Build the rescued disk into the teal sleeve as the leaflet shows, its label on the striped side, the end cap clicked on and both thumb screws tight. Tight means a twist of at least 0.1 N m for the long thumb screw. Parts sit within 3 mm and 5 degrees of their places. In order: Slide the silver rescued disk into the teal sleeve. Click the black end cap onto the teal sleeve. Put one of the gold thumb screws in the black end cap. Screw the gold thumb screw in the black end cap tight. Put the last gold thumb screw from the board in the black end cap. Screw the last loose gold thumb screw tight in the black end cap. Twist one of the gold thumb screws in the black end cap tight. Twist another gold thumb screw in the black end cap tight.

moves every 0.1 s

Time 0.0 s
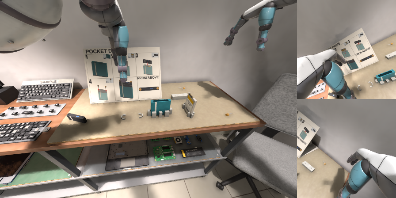C537 R601516374500600500474500596119t521487652i530630654m506630655e665505259 L476527333500600500527500404119t521513652i530370654m506370654e379519289

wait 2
R500501500
L500501500
Re501498500 Le499498499
hold
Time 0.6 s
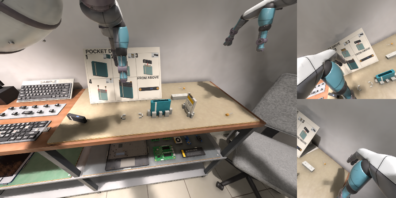C537 R601517374500600500474500596119t521487652i530630654m506630655e665505260 L476528333500600500527500404119t521513652i530370654m506370654e379519289

Re501496499 Le499496498
Re502497499 Le498497498
Re502496499 Le498495497
Re502496500 Le498495497
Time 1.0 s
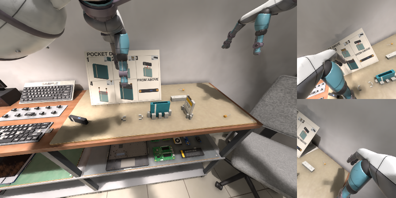C537 R600520375500600500474500596119t521487652i530630654m506630655e665507260 L476532334500600500527500404119t521514652i530370654m506370654e378521289

Re502497500 Le498496497
Re502495499 Le498494497
R500501500e502495499 L500501500e498494496
Re502495499 Le497494496
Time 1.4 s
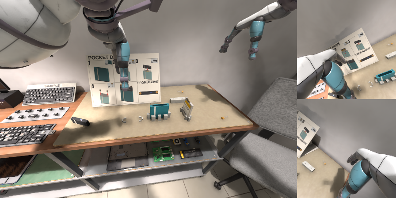C537 R600525376500600500474500596119t521487652i530630654m506630655e666511261 L476537335500600500526500404119t521513652i530370654m506370654e377524289

Re503495499 Le497493496
R500501500e503495499 Le497493496
Re503494499 Le497492495
Re502494499 Le497492495
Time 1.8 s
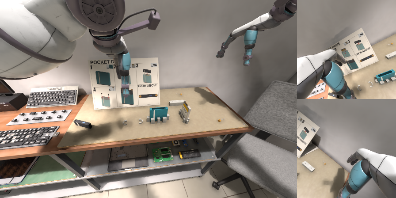C537 R600533378500600500474500596119t521487652i530630654m506630654e666516262 L475544337500600500527500404119t521513652i530370654m506370654e376528289

Re502494499 Le497491495
R500501500e502495499 L500501500e498492495
Re503494499 Le498490495
Re502494499 Le497490494
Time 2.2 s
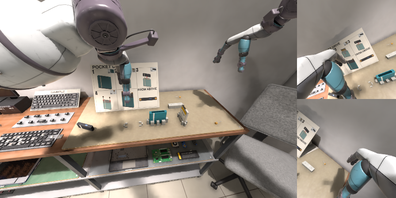C537 R599540380500600500474500596119t521487652i530630654m506630655e667521264 L475552339500600500526500404119t521513652i530370654m506370654e374532289

Re502494499 Le497490494
Re502494499 Le497490494
Re502493499 L500500500e497488493
R500501500e502493499 Le497488493
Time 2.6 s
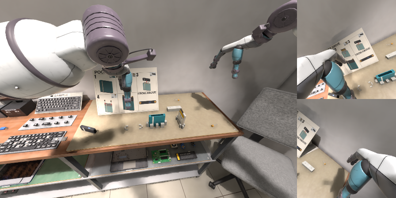C537 R599550382500600500474500596119t521487652i530630654m506630654e667527265 L474561341500600500527500404119t521513652i530370654m506370654e373537289

Re502491498 Le498488493
Re501489497 Le498488493
Re501488497 Le498487492
Re501485497 Le498487492
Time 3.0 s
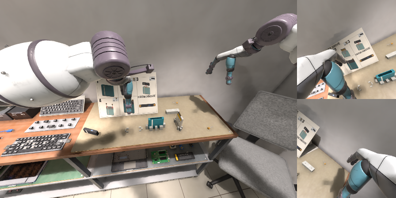C537 R598560385500600500474500596119t521487652i530630654m506630655e667533267 L473571344500600500527500404119t521513652i530370654m506370654e371542289

Re501480496 Le498486491
Re501476495 Le499487491
Re501471494 Le499486491
Re501467494 Le499486491
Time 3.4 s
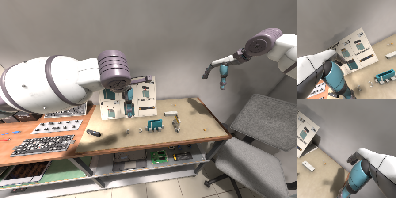C537 R597570389500600500474500596119t521487652i530630654m506630654e666533269 L472581348500600500527500404119t521513652i530370654m506370654e370546290

Re500466495 Le499487491
Re499466496 Le500486491
Re499467497 Le500487491
Re498469497 Le501487491
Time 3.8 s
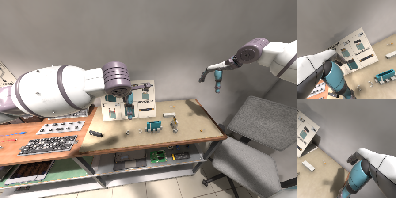C537 R596577393500600499474501596119t521487652i530630654m506630654e665526271 L471589352500600500526500404119t521513652i530370654m506370654e369548290

R500499500e498471498 L500499500e501488491
Re498474499 Le501489492
R500498500e498477499 Le501490492
Re498480500 L500499500e501491493
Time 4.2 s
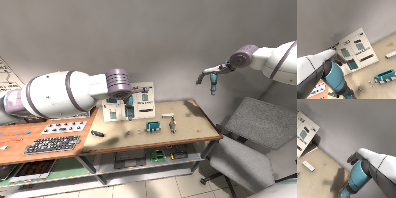C537 R594585398500600499474501596119t521487652i530630654m506630654e663522276 L470596357500600499527499404119t521513652i530370654m506370654e368551292

Re498482500 Le501491494
R500499500e498485500
Re498490501
Re498491501 L500498500
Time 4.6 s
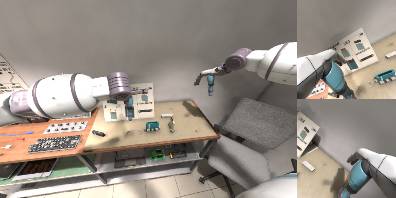C537 R593588401500600500474500596119t521487652i530630654m506630654e661519279 L469600360500600500527500404119t521513652i530370654m506370654e367552293

R500499500
R500498500
hold
hold
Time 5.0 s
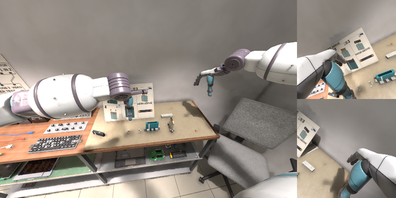C537 R593589402500600500474500596119t521487652i530630654m506630654e660519280 L469601361500600500527499404119t521513652i530370654m506370654e367552293

hold
R495504500500497500500
R487512499500493500500
R475525498500486500500
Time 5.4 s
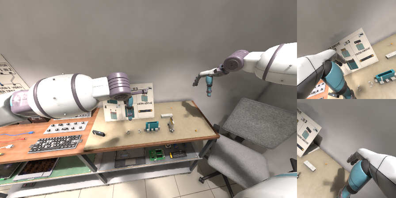C537 R591591401500600499470501595119t521486652i530630654m506630654e660518281 L469601361500600500527500404119t521514652i530370654m506370654e367552293

R464535497500480500500e487488522
R455544496500476500500e475472534
R451547497500474501500e466467543
R452547497501474501500e466479544
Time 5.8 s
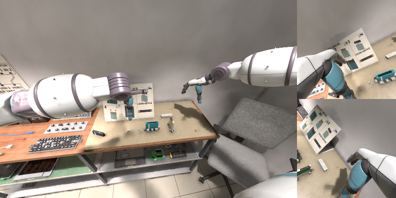C537 R574608400501600499442501581119t521486652i530630654m506630654e650508294 L468601361500600500527500404119t521514652i530370654m506370654e367552293

R456544497501476501500e472499541
R466535497500482501500e485515530
R478522499500488501500e495521517 Lt500499500i500501500m500501500e500500500
R489511499500494501500 L506499500500503500500t500496501i500504501m500505500
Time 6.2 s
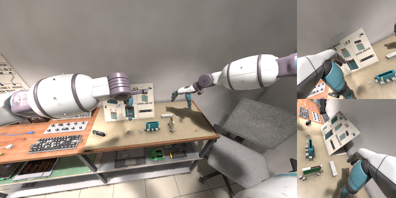C537 R560622399501600499422501563119t521486652i530630654m506630654e642510307 L469601361500600500527500404119t521513652i530371654m506370654e368552293

L512498501500508500500t500493501i500507501m500508500
L524499503500516500500t500491501i500509501m500510500
L536501506500525500500t500490500i500510500m500510500e511500510
L549501509500532500500t500490500i500510500m500510500e516499514
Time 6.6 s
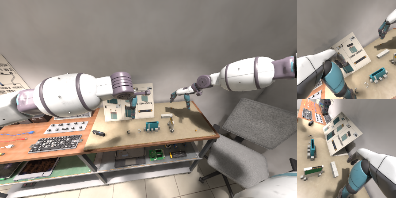C537 R559623399501600500421501562119t521486652i530630654m506630654e642512308 L477601362499600499506499400100t522503653i530382655m506381654e370552296

L558500511500537499500t500489500i500510500m500510500e520499517
L562499512500540499500t500489500i500510500m500511500e524501519
L562499511501541499500t500489500i500510500m500511500e528502521
L561500511501541498500t500489500i500510500m500511500e532503522
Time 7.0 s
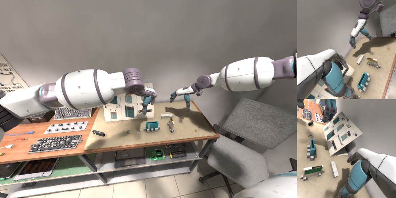C537 R559623399500600500421501562119t521486652i530630654m506630654e641512308 L501601367498600499454499411073t522489653i530396655m506395654e380551304

L561502511500540498500t500490500i500510500m500511500
L561509512500540498500t500491500i500511500m500511500
L561517512500540498500t500491500i500505500m500505500
L557531511500538498500t500498500i500505500m500505500
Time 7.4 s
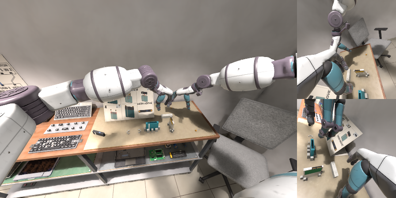C537 R559623399501600500421501562119t521486652i530630654m506630654e642512308 L526605371499600500414499450049t522477653i530408655m506408654e398555314

L552541509500534499500t500498500
L538545506500525499500m500501500e544532511
L524542504501516499500t500491499i500507499m500502500e530527505
L510531502501508499500t500499500i500501500m500501500e514519500
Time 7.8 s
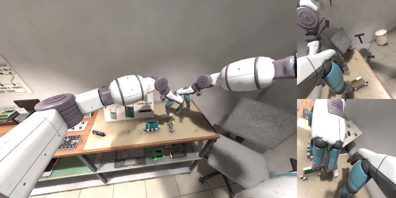C537 R559623399500600500421501562119t521486652i530630654m506630654e641512308 L542621374499600500401499485042t522473653i530412655m506410654e416567319

L503521500t499500500i500499500
L500510500t500502500m500499500
hold
L500501500
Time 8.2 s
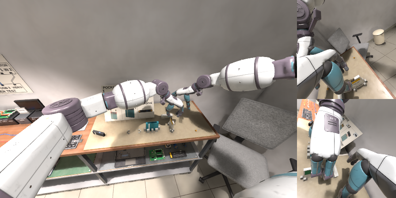C537 R559623399500600500421501562119t521486652i530630654m506630654e642512308 L543627374500600500401500488042t521473653i530411655m506411654e419571319

hold
hold
hold
L500504499
L500509499
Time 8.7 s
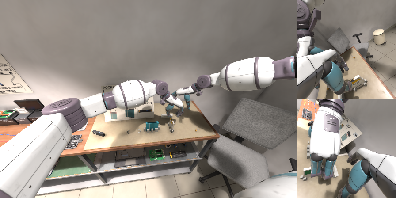C537 R559623399500600500421501562119t521486652i530630654m506630654e642512308 L543627374500600500401500487042t521473653i530411655m506410655e418571319

L499517499
L499521499
L499523499
L499520499
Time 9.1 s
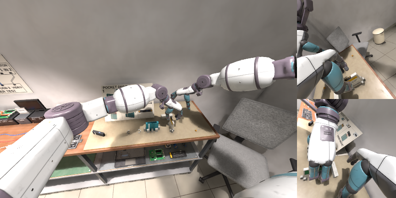C537 R559623399500600500421501562119t521486652i530630654m506630654e642512308 L543634373500600500401500487042t521473653i530411655m506410655e418576318

L499515499e501505499
L500510499
hold
hold
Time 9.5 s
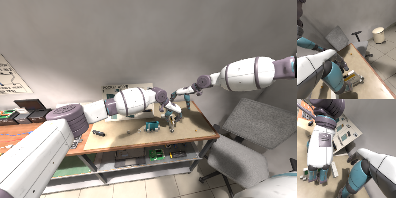C537 R559623399500600500421500562119t521486652i530630654m506630654e642512308 L542640373500600500401500487042t521473653i530411655m506410655e419578317

hold
Lt500497500i500504500m500504500
Lt500496500i500506500m500505500
Lt500496500i500506500m500505500
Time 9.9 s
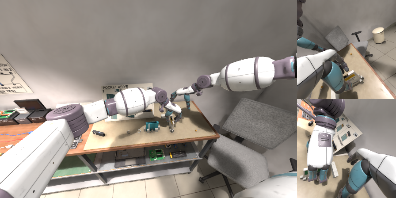C537 R559623399500600500421501562119t521486652i530630654m506630654e642512308 L542640373500600500401500487035t522470653i530416655m506414655e419577317

Lt500497500i500506500m500505500
Lt500497500i500506500m500505500
Lt500497500i500506500m500505500
Lt500497500i500506500m500505500
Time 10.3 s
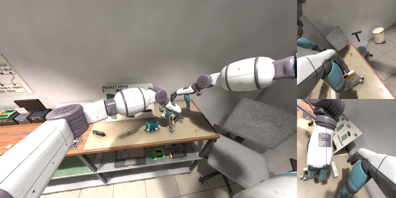C537 R559623399500600500421501562119t521486652i530630654m506630654e642512308 L542640373500600500401500487025t522467653i530423655m506421655e419577317

Lt500496500i500506500m500505500
Li500506500m500505500
Lt499496500i500506500m500505500
Lt499496500i500507500m500505500
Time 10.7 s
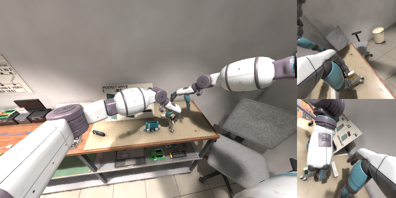C537 R559623399500600500421501562119t521486652i530630654m506630654e642512308 L542640373500600500401500487013t521462653i530430655m506427655e419577317

Lt500496500i500506499m500505500
Lt500496500m500505500
Lt500501500i500502499m500505500
Lt501493498i500506498m500502499
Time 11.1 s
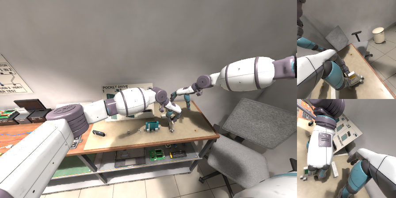C537 R559623399500600500421501562119t521486652i530630654m506630654e642512308 L542640373500600500401500487008t521461653i530433655m506433655e419577317

Lt502478493i499515494m500505496
Lt504464486i499523489m501509494
Lt505461483i499526487m501511494
Li499528486m501512494
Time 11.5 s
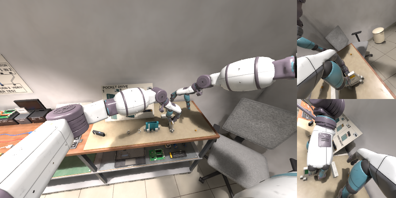C537 R559623399500600500421501562119t521486652i530630654m506630654e642512308 L542640373500600500401500487003t521457653i529434655m506433654e419578317

hold
L499497500
L499493500
L500485500
L500478500
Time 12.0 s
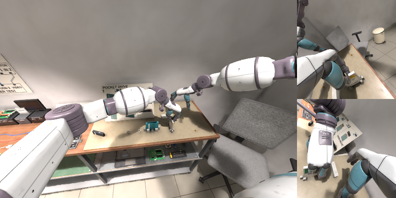C537 R559623399500600500421501562119t521486652i530630654m506630654e642512308 L542638373500600500401500487003t522457653i531434655m507433654e418576317

L498472499500498500500
L495470499500495500500e491480502
L489468498500488500500
L483467498500479500500
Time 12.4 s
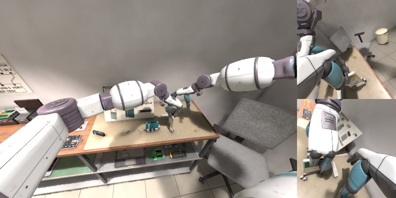C537 R559623399500600500421500562119t521486652i530630654m506630654e642512308 L540625373500600501402500479003t521457653i531435655m507433654e414569318

L475468496499470500500e468492491
L470468496500464499500e467497489
L467472496500461499500
L467474497501460500500
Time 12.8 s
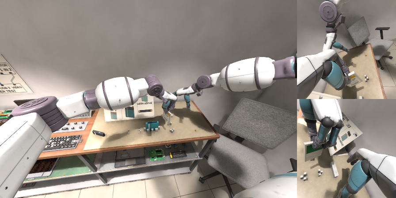C537 R559623399500600499421501562119t521486652i530630654m506630654e642512308 L531614372501600500418501443003t521457653i531435655m507433654e401565314

L467482496501460500500
L467490496501460501500
L467496496500460501500e494499497
L469498496500461501500e500499500
